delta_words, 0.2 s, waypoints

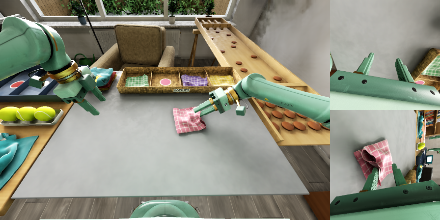R 147 383 292, -80 58 -13, -57 -81 -9, 36. L -242 302 263, 17 98 0, -1 0 100, 57. Base. Head 0 52. Camera 1206, 0 78 62, 100 0 0

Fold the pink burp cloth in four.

R right 11 down 2 away 2 tipaway 0 L right 0 E500500
